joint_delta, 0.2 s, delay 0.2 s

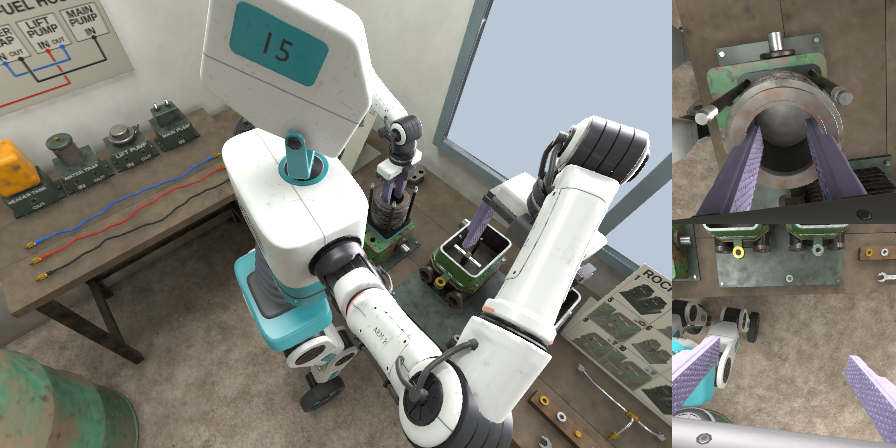R joints 18 129 24 103 -38 115 -152, 248 -365 535, 0 0 -100, 0 -100 0, 128. L joints 110 21 -106 112 -75 76 6, 370 44 226, 0 0 -100, 98 18 0, 44. Torso joints 371. Base. Camera -118 -462 1036, 29 51 -81, 87 -49 1

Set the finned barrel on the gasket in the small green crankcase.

R503498499503499500501500 L488498493501486492503518 T501 B500500500
